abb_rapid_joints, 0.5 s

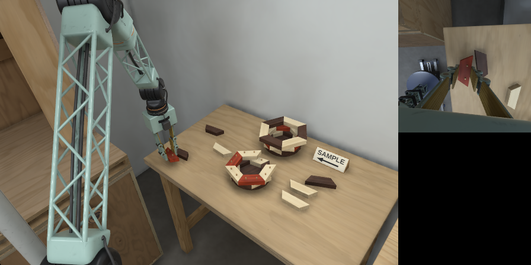R joints -38 40 112 -1 28 -40, 596 436 65, 1 0 -100, 98 -19 1, 37. Torso joints 155. Base. Camera 44 -459 927, 52 62 -60, 70 -71 -13
MoveAbsJ [-37.8,39.6,112.0,-1.0,27.9,-40.5], vmax, fine, tool0;
g_MoveTo 36.6;
Set_torso [155.1];
Set_base [0.0,0.0,0.0];

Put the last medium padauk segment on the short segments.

MoveAbsJ [-27.0,35.1,111.1,-0.2,33.7,-49.1], vmax, fine, tool0;
g_MoveTo 27.9;
Set_base [-0.1,0.0,0.0];
